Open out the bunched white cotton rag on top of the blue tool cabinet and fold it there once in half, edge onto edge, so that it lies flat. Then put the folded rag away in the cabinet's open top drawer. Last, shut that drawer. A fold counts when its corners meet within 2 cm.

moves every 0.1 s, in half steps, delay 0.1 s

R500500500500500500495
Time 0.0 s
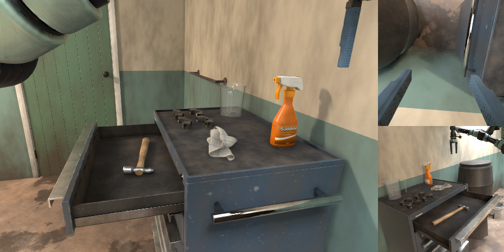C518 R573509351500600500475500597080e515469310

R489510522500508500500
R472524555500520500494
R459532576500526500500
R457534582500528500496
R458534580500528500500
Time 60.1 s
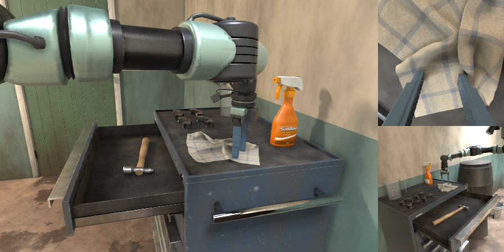C518 R538576414501600502553498585048e515504341

R510506517
R509506514501500498518
hold
R501506503
hold
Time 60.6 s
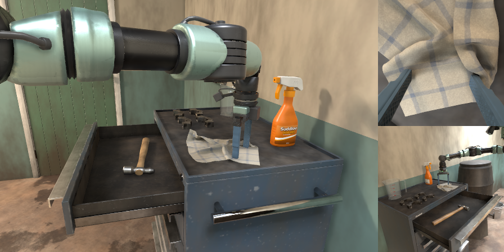C518 R540576417501600502553498585080e512504346

hold
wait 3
R501486503
R499464502500500500497
R494450500
R489446496500500500469
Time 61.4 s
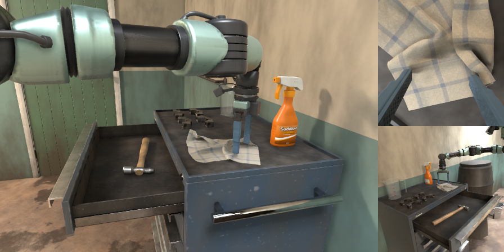C518 R540571417501600502553498585077e512503346

R482446491497500501500
R478448491
R483468493497500501500
R494490498
R500500500
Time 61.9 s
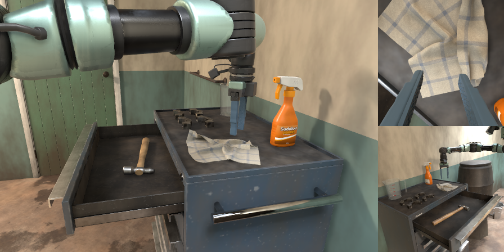C518 R536559415500600500553500585048e514495343

hold
R497504503500496500468
R477520521500484500500
R459538540500474500460
R459546540503476499470
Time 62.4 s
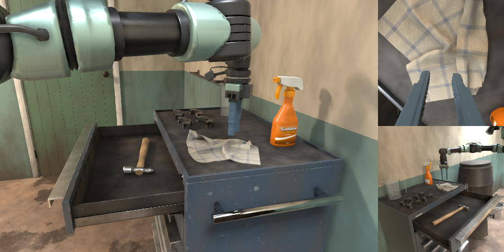C518 R532562418500600500546500589023e513496345

R470548527507482498500
R484546513510490497500
R497542503510498497500
R499532502505500498500
R501522503
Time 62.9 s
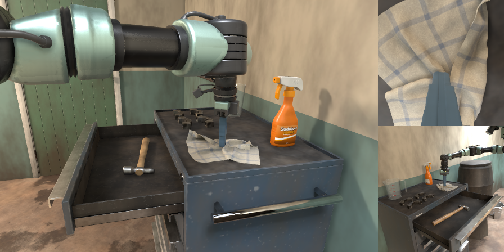C518 R527575423502600506535493593000e512504346

R503512508
R506504513500500500516
R505502515
R506502517500500500529
R506502517
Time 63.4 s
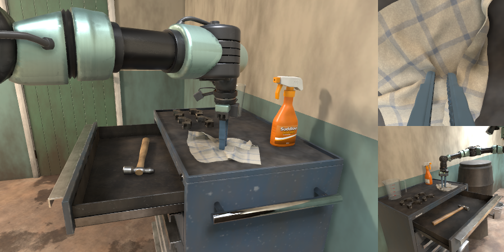C518 R528576427502600506535493593022e510504349

R505504515500500500519
R506502517
R506502517500500500518
R506502517
R507502516500500500518
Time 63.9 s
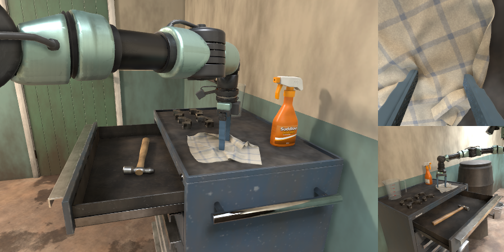C518 R530576431502600506535494593064e504505357

R504502510
R500504504
hold
hold
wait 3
R501480498
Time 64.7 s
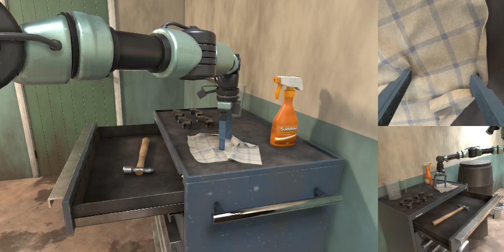C518 R531576433502600506535494593080e502505359

R500456496502500501490
R498446484500500500500
R497448469497500503469
R495452453492500503500
R494456444490500504500
